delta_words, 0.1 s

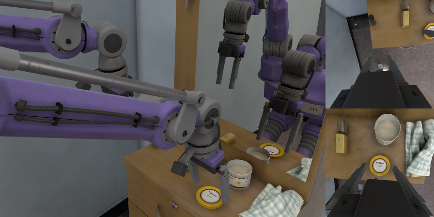R 117 512 574, 20 96 18, 68 0 -74, 80. L -100 416 701, 9 99 9, 68 0 -73, 43. Camera 546, 0 46 89, 100 -1 0

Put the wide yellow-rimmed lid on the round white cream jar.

R down 12 tipaway 0 L right 0
